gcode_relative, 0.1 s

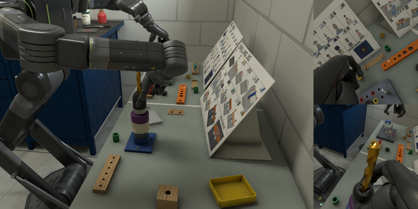R 437 -251 970, -47 -3 -88, -5 100 0, 37, tips 15 21 124, 24 73 125, 7 73 125, -10 40 63, -21 39 56. L 432 273 971, 0 -1 -100, -100 0 0, 33, tips 15 -14 108, 16 -80 109, 6 -44 74, -10 -41 66, -22 -40 60. Base. Camera 595 -978 1334, -13 88 -46, 99 14 -1

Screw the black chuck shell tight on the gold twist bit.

T1 G91 G1 X-1.1 Y-1.4 Z0.8 A-0.1 B0.0 C-11.6 S22.3
T2 G91 G1 X-0.2 Y-0.5 Z0.3 A0.0 B0.0 C0.0 S32.8
